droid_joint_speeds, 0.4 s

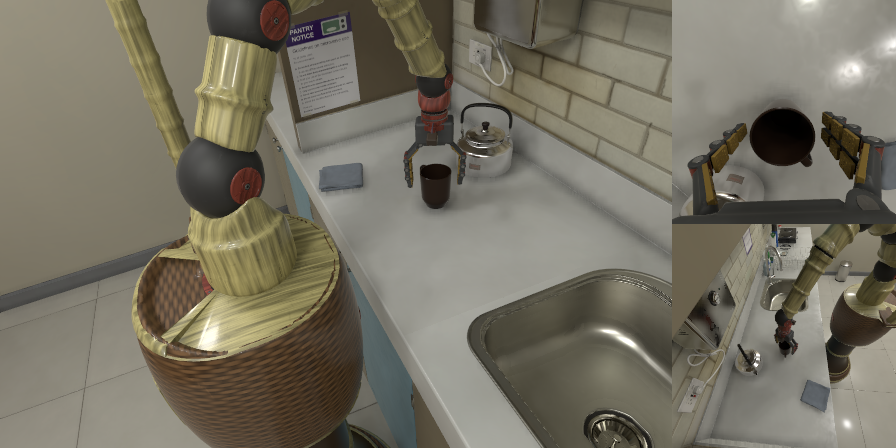R joints -30 32 30 85 -1 33 -30, 550 296 975, -1 -1 -100, -86 50 0, 115. Torso joints 397. Camera 59 -608 1654, 17 77 -61, 94 -32 -15

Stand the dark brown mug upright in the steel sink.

[0.01, 0.04, 0.01, -0.02, 0.01, -0.03, -0.02, 0.45, 0.000]
